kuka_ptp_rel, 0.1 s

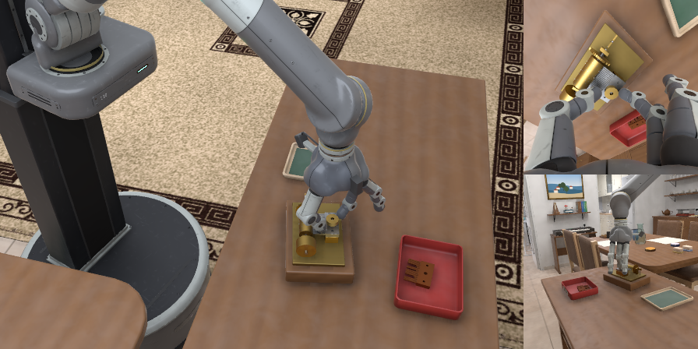R joints 10 45 14 84 -24 58 -78, 711 3 92, 3 6 -100, 40 91 7, 29, tips 0 -28 174, 30 96 176, 0 24 177, -30 94 176. Torso joints 731. Camera 977 -684 898, -38 61 -69, 85 53 0

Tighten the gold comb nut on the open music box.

PTP_REL {A1 -0.03, A2 0.23, A3 0.05, A4 -0.42, A5 -0.29, A6 0.49, A7 -0.79}
GRIP(28.5)
